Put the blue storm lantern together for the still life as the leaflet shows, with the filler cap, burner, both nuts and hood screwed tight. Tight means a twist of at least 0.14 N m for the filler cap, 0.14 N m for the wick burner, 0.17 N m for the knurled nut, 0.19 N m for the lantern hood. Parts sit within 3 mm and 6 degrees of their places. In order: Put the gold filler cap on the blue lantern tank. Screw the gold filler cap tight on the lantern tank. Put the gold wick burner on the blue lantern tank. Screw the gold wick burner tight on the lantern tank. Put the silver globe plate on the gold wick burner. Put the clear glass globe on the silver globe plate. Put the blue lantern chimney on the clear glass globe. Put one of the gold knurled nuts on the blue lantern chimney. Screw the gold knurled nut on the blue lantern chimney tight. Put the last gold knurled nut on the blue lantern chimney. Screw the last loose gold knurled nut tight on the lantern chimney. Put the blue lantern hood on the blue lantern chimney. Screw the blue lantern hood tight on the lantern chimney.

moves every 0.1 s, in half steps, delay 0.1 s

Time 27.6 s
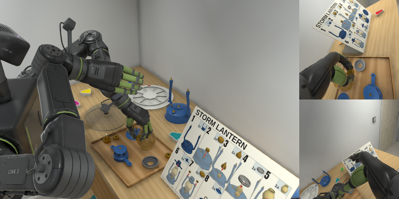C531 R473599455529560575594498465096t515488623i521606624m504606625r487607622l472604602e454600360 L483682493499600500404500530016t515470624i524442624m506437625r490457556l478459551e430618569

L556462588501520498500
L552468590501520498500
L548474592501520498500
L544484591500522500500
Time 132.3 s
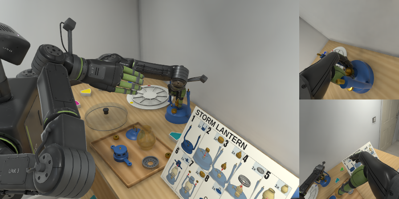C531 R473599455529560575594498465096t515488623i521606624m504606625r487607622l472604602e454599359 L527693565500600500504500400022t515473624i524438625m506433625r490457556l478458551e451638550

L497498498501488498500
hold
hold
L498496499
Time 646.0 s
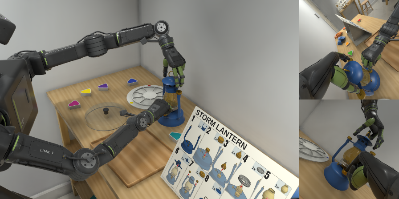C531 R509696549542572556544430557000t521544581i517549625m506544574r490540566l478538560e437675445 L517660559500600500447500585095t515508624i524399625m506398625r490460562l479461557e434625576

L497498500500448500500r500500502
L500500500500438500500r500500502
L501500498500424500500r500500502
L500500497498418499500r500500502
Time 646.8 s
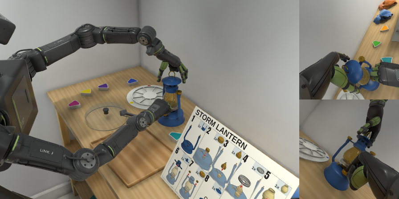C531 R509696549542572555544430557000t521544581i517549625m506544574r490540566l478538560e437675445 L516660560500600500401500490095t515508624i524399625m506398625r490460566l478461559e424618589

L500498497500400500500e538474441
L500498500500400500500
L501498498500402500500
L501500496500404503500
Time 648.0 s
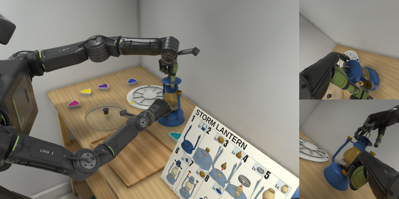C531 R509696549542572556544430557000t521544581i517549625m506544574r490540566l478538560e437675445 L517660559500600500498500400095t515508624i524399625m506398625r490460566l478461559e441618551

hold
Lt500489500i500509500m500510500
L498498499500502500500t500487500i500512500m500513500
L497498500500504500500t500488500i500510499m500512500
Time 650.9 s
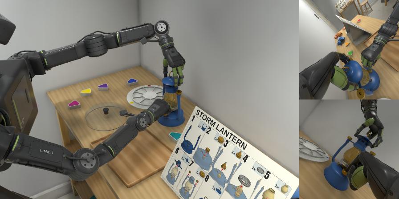C531 R509696549542572555544430557000t521544581i517549625m506544574r490540566l478538560e437675445 L517660560500600500450500587077t516500625i524408626m506408625r490458556l478459551e435624574

L501500498t500504500i500496500m500496500
L501500498t500506500i500495501m500491500r500501502l500501501
Lt500506500i500495501r500500504l500501503
Li500495500r500501503
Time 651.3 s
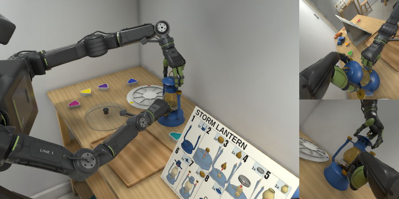C531 R509696549542572555544430557000t521544581i517549625m506544574r490540566l478538560e437675445 L517660559500600500450500587087t516505624i524403626m506403626r490458557l478459551e436624573

Lr500501506l501501505
L500498500500490500500t499499500
L500498500500470500500r500501504l500500503
L499500502500456500500r500500502l500500502e456502570
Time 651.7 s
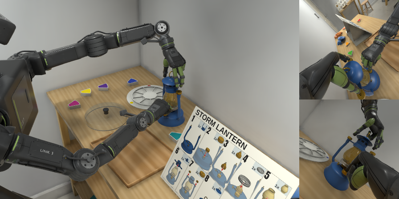C531 R509696549542572556544430557000t521544581i517549625m506544574r490540566l478538560e437675445 L517660559500600500448500585095t516508624i524399626m506398625r490460563l479461556e435624575

L497498500498450499500r500500502l500500502
L498498499498442499500
L500500497500428500500
L501498496500418500500
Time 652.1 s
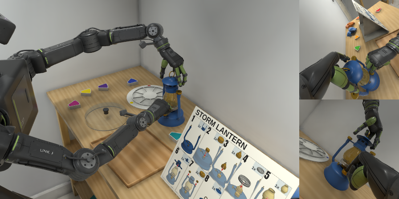C531 R509696549542572555544430557000t521544581i517549625m506544574r490540566l478538560e437675445 L517660560500600500420500560094t515508624i524399626m506398625r490460566l478461559e426624588

L501498496500414500500
L500498497500414500500
L500500497500410500500e509466479
L502500497500404500500
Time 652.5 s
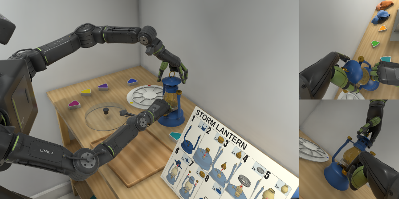C531 R509696549542572555544430557000t521544581i517549625m506544574r490540566l478538560e437675445 L516660560500600500400500501094t515508624i524399626m506398625r490460566l478461559e423619591

L502498497500402500500
L501498498500400500500
L501498498500400500500e545486416
L501498498500404500500
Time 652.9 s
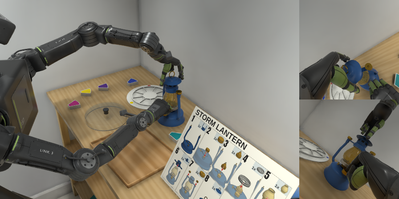C531 R509696549542572555544430557000t521544581i517549625m506544574r490540566l478538560e437675445 L517660560500600500425500434094t515508624i524399626m506398625r490460566l478461559e430614580

L500496497500414500500
L497500498500430503500
L498500499500438503500
L498502499499456502500
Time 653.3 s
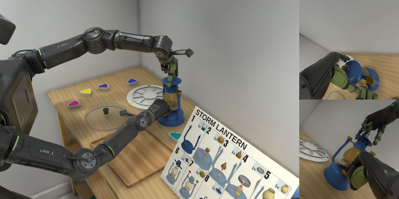C531 R509696549542572556544430557000t521544581i517549625m506544574r490540566l478538560e437675445 L517660560501600500479500402094t515508624i524399626m506398625r490460566l478461559e439615561

L498502499500480500500
hold
hold
Li500498499m501501500
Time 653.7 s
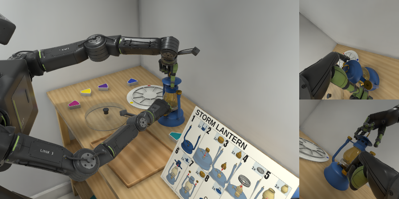C531 R509696549542572556544430557000t521544581i517549625m506544574r490540566l478538560e437675445 L517660559500600500499500400094t515508624i524399626m506398625r490460566l478461559e441617551

L500498500500502500500t500487500i500509499m501512500
hold
L500498500500504500500t500489500i500507499m500511500
L500500497500510500500t500500501i500496500m499500500
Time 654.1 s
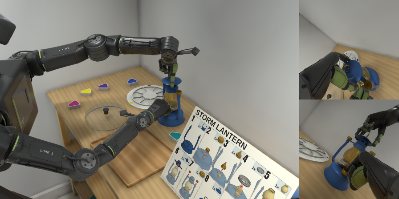C531 R509696549542572556544430557000t521544581i517549625m506544574r490540566l478538560e437675445 L517660560500600500498500400079t515500624i524406626m507406626r490460566l478461559e441617551

L501498498500532500500t500495501i499498501m500502500r500500498l501500499
L500498500500554500500t500489501i499502501m500505499r500500497l501500497e475478582
L499500502499568502500m501507500
L499500502499582502500t501489501i500504501m501508500r500500497l500500498
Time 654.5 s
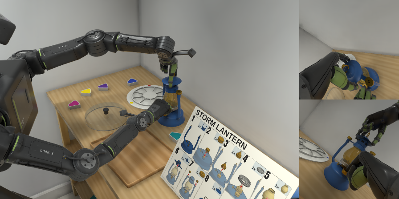C531 R509696549542572556544430557000t521544581i517549625m506544574r490540566l478538560e437675445 L517660559500600501475501403079t515498625i523404626m506405625r490460564l479461558e438615562

L500500500498592499500r500500497l500500498e452492594
L500498500498596499500t500489500l500499498
L498500499500596500500t500488500i500503500r500500497l501499498
L501500498500596500500l500499498
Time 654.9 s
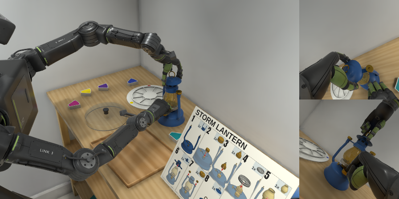C531 R508696549542572555544430557000t521544581i517549625m506544574r490540566l478538560e437675445 L516660560500600500421500439078t515498625i523405627m506406625r490460561l479460555e429613581

L501500498499596502500r500499497l500499498
L501498498499592502500
L501498498498586499500e495524514
L501500498498584499500t502488501r500499499l500499498
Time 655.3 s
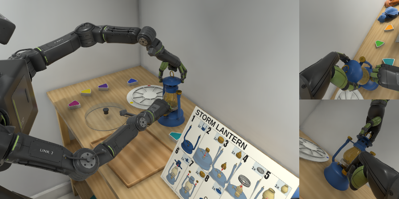C531 R509696549542572555544430557000t521544581i517549625m506544574r490540566l478538560e437675445 L516660560499600500401499514078t514498625i524406626m506406625r490459558l479459552e423620592

L501500498500584500500
L501500496500578500500
L501500496500568500500r499499499
L500500497500558500500
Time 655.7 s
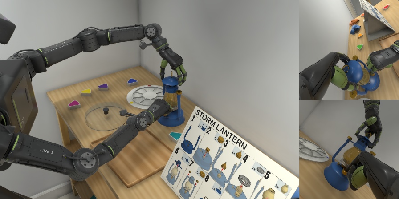C531 R509696549542572555544430557000t521544581i517549625m506544574r490540566l478538560e437675445 L517660560500600499426500567078t516499625i523406626m506407626r490458557l478458551e429625585

L498500496502552501500
L499500494502536501500
hold
hold
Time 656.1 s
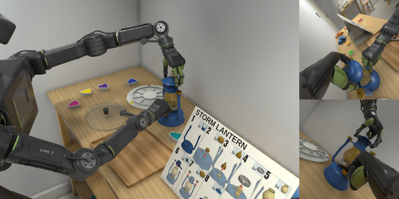C531 R509696549542572556544430557000t521544581i517549625m506544574r490540566l478538560e437675445 L517660560500600499450501586077t516499625i523407626m506407626r490458556l478458550e435624574

hold
L500498497500500500500
hold
L500500497t499486500i500501500r500499500
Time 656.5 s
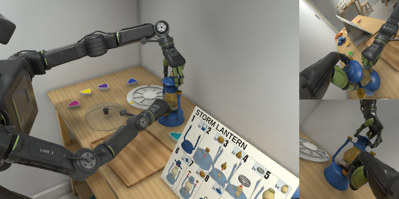C531 R509696549542572555544430557000t521544581i517549625m506544574r490540566l478538560e437675445 L517660560501600499450502587077t516499625i523407626m506407626r490458556l478458550e435624574

hold
Lt499487500
Lt500494501i500501500m500503500
L499498494t501500500i500500501m500499500r500501500
L499498494503500502500t500502500i500498500m500497500
Lt500503500i500496500m500495500
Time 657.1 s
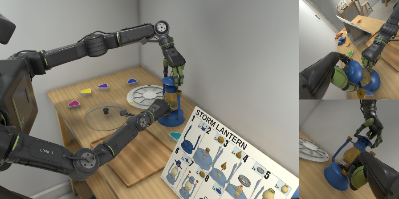C531 R509696549542572555544430557000t521544581i517549625m506544574r490540566l478538560e437675445 L517660560500600499450501587080t516501624i524406627m506407626r490457556l478458550e435624574

Lt500505500i500494499m500492500r500501502l500502502
L498500499t500505500r500503503l500501503
Li500497500r500501506l501502506
Li500498500l501501503
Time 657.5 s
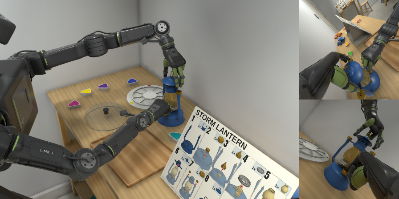C531 R509696549542572556544430557000t521544581i517549625m506544574r490540566l478538560e437675445 L517660559500600500450500587094t515508624i524400626m506399626r490460559l478459553e436624573

L500500503500488500500r500500503l501502503
L499498502500468500500r500500502l500501503
L497498500500454500500r500500502
L498498499501450498500r500500502
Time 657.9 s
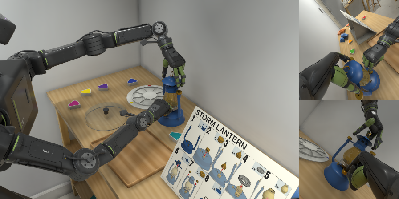C531 R509696549542572556544430557000t521544581i517549625m506544574r490540566l478538560e437675445 L517660560499600500437500578095t515508624i524398626m506399626r490460563l479461558e432625579

L501500498500442500500r500500502l500500502
L501498496500428500500e465480539
L500498497500418500500r500500501
L498498499498414499500
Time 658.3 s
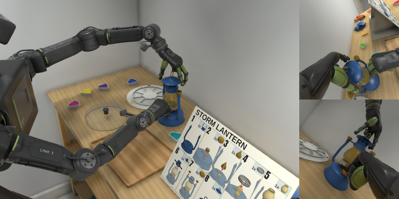C531 R509696549542572555544430557000t521544581i517549625m506544574r490540566l478538560e437675445 L517660560499600501408499539095t515508624i524398626m506399626r490460566l478461560e425624590

L500498497498412499500
L500498497500408500500
L501498496500404500500e527470458
L502498497500402500500
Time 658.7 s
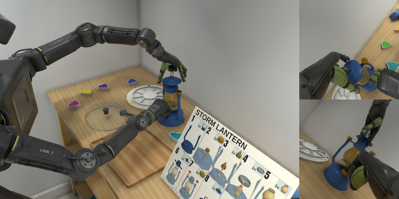C531 R509696549542572555544430557000t521544581i517549625m506544574r490540566l478538560e437675445 L516660560500600500404500473095t515508624i524398626m506399626r490460566l478461560e424618590

L502498497500402500500
L501500498500400500500e550490412
L500502500500402503500
L500500497500418503500
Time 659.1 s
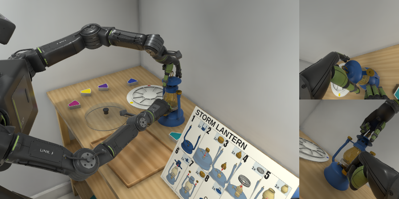C531 R509696549542572556544430557000t521544581i517549625m506544574r490540566l478538560e437675445 L517660560501600500454500411095t515508624i524398626m506398626r490460566l478461560e435614570

L498500496500430503500
L498500499500438500500
L498500499500458500500
hold
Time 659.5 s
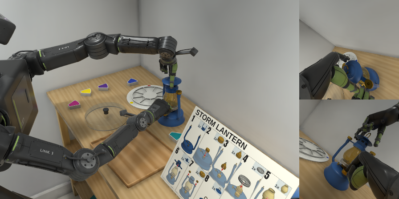C531 R509696549542572556544430557000t521544581i517549625m506544574r490540566l478538560e437675445 L517660560501600500495500400095t515508624i524398626m506399626r490460566l478461560e440617556

hold
hold
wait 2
Lt500492500i500506500m500508500
Lt500488500i500509500m500511500
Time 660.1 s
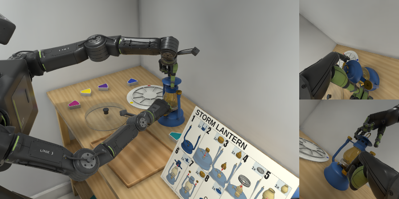C531 R509696549542572556544430557000t521544581i517549625m506544574r490540566l478538560e437675445 L517660560500600500497500400095t515508624i524398626m506398626r490460566l478461560e441618551

L500502500500504500500t500489500i500509499m500511500
L500502500500510500500t500496500m500499500
L500500500500532500500i500498501m500501500l501500499
L501500498500554500500t500492501i500500501m501504500r500500497l501499498e477480578
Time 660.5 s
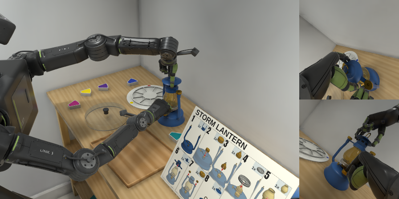C531 R508696549542572556544430557000t521544581i517549625m506544574r490540566l478538560e437675445 L517660560500600500494500400079t516500624i524407625m506406626r490460566l478461560e441618554

L499498502500566500500t500488501i500504501m501508499l501499497
L499500502499580502500r500500497
L499500502499592502500t500488500i499505500m500508499r500500497l501500498e453496593
L500498500498596499500t500487500m500508500r500500497l500500498
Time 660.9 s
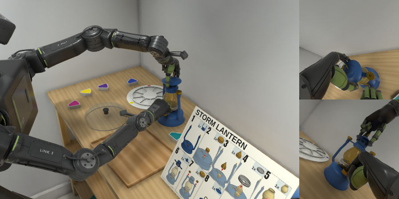C531 R509696549542572556544430557000t521544581i517549625m506544574r490540566l478538560e437675445 L517660560499600500440500420077t515498625i524407626m506406625r490460563l479460557e432614577

L500498500498596499500r500500497l500500498
L500498500498596499500r500500497l500500498
L500498500500596500500e471520544
L501498498500590500500r500499497l500499498
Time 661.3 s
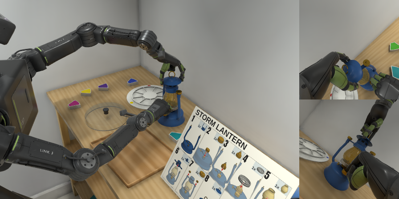C531 R509696549542572555544430557000t521544581i517549625m506544574r490540566l478538560e437675445 L516660560500600500404500472077t516498625i523407626m505406625r490460560l479460554e425617588

L502498497498586499500
L502496497498586499500
L501496498500586500500i500504501r500499499l500499498
L501498496500578500500
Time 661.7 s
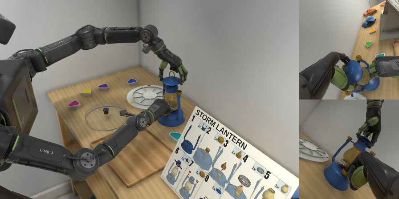C531 R509696549542572555544430557000t521544581i517549625m506544574r490540566l478538560e437675445 L517660560500600500410500544077t515498624i523407626m505406625r490459557l478459552e425624590

L500498497498564499500
L500498497500558500500t499487501r499498499
L500498497502552501500
L498498496503534500500
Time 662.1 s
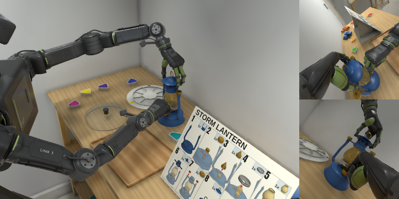C531 R509696549542572555544430557000t521544581i517549625m506544574r490540566l478538560e437675445 L517660560500600499437501578077t515499624i524407626m505407625r490458556l478459551e431626582

L498498496501514498500
hold
hold
L500498497502500501500t501488501i500502500m501505500
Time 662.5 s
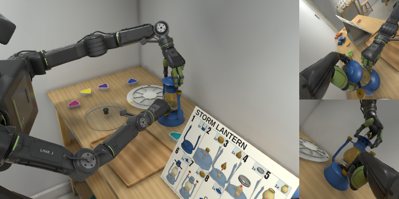C531 R509696549542572555544430557000t521544581i517549625m506544574r490540566l478538560e437675445 L517660560501600499450501587077t514499625i524408626m505407625r490457556l478458551e435625575

Lt500495500i500501500m500502500
Lt500501500i500499500m500499500
Lt500503500i500497500m500497500
Lt500504500i500495500m500495500
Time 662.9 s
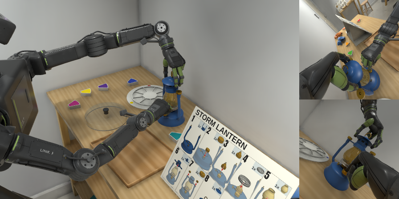C531 R509696549542572555544430557000t521544581i517549625m506544574r490540566l478538560e437675445 L517660560500600500450500587079t514500624i524407626m505407626r490457556l478458551e435625575

Lt500506500i500495500m500492500r500502504l500501503
Lt501505500i500496500m501494500r500501503
Li500497500r500502507l501502506
Lr500500504l501501504
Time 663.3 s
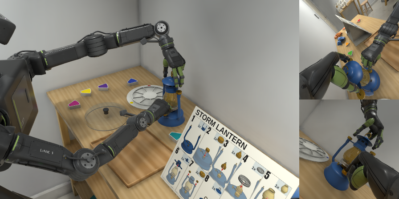C531 R509696549542572556544430557000t521544581i517549625m506544574r490540566l478538560e437675445 L517660559500600500450500587093t514508624i524401626m506399626r490458558l478459553e435625575

L500500500500482500500r500500504
L500500500500460500500i500498499r500500502l500500502e465504564
L496500502500450500500i500498499r500500502
L497498500500444500500l500500502
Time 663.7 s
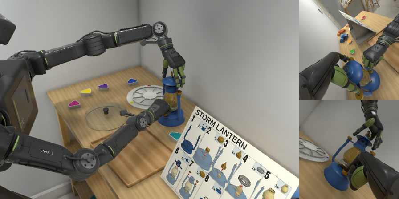C531 R509696549542572556544430557000t521544581i517549625m506544574r490540566l478538560e437675445 L517660560500600500438500579094t515508624i524401626m506398626r490459563l478461557e431625581

L501498498500432500500r500500501
L501498498500420500500r500501501l501500501
L500498497498414499500e477468520
L500498497498414499500r500501501
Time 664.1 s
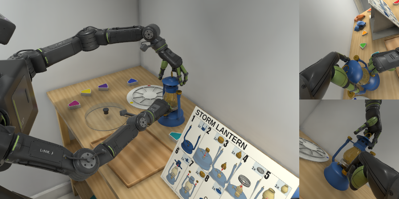C531 R509696549542572555544430557000t521544581i517549625m506544574r490540566l478538560e437675445 L516660560500600501408499539093t515508624i523402627m506398626r490459565l478461559e424623591

L500498497500412500500
L501498498499406502500i500495498
L502498497500402500500i500494498e532472449
L502500497500400500500i500493498
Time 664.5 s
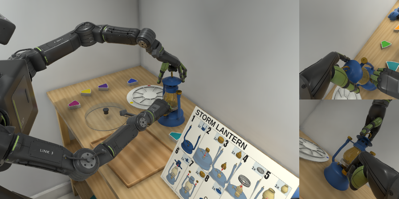C531 R509696549542572555544430557000t521544581i517549625m506544574r490540566l478538560e437675445 L516660560500600500403500474093t515508624i524402627m506398626r490460566l479461559e425616589

L502498497500400500500i500496499
L500500497500400500500
L500500497502410501500i500501500e545502403
L500500497500426503500
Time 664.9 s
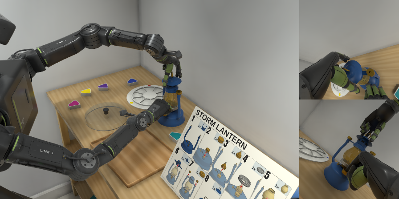C531 R509696549542572556544430557000t521544581i517549625m506544574r490540566l478538560e437675445 L517660560501600500454500411095t515508624i523397625m506398626r490460566l479461559e436614567

L500500497499436502500
L498502499500446500500
L498500499502472501500
L498500499502492501500
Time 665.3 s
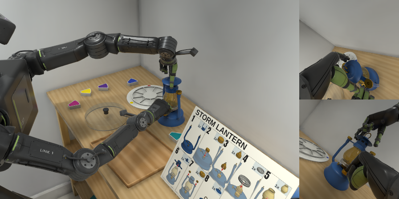C531 R509696549542572556544430557000t521544581i517549625m506544574r490540566l478538560e437675445 L517660560501600500494500400095t515508624i523398625m506398626r490460566l479461559e441617553

L499500502500500500500
hold
hold
Lt500492500i500508500m500508500
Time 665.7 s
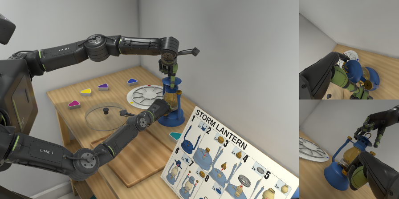C531 R509696549542572556544430557000t521544581i517549625m506544574r490540566l478538560e437675445 L516660560500600500498500400095t515508624i523398625m506398626r490460566l479461559e441617551

L501498498500502500500t500488500i500512500m500511500
L501498498500504500500t500489500i500511500m500511500
L500498497500510500500t500502500i500499500m500500499
L500498497500532500500t500498501i500500501m500501500r500500499l500500499
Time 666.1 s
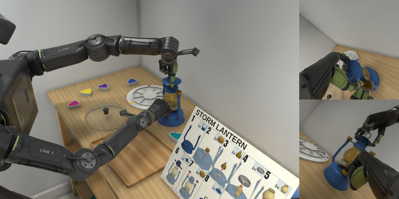C531 R509696549542572556544430557000t521544581i517549625m506544574r490540566l478538560e437675445 L517660560500600500497500400078t515499624i523407625m506405626r490460566l479461559e441617551

L500498497500558500500t500492501i500503501m500504500r500500497l500500497e474476586
L500498500498572499500t500489501i500506501m500506500
L499500502497582500500t500490501i500506501m500507500r500500497l501500497
L500500500499592502500m501508500r500500497l501499498
